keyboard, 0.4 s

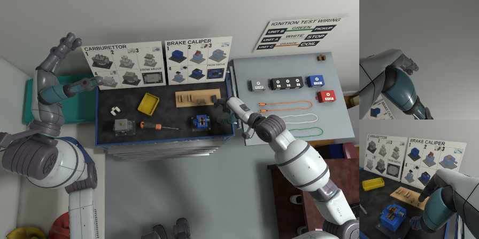R 177 974 284, -53 85 2, -27 -19 95, 26, tips 21 26 153, 22 91 155, 9 54 92. L -225 467 264, 80 -17 57, 56 -14 -82, 119, tips 21 14 152, 30 -130 154, 6 -130 154. Base. Camera 1077, 0 97 25, 100 0 0

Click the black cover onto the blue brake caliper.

R> d2 f3 w15 i9 q11 l7
